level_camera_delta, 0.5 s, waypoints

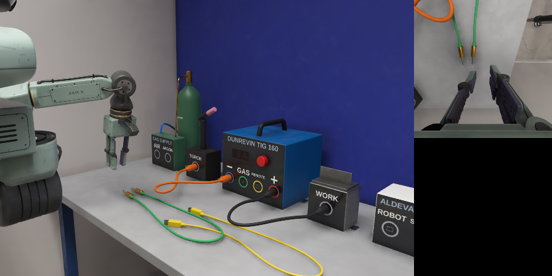R -281 324 1101, -15 98 13, -71 -2 -70, 28. Base. Camera 450, 0 22 98, 100 0 0

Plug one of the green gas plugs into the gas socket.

R500500500500500500500 B542485500
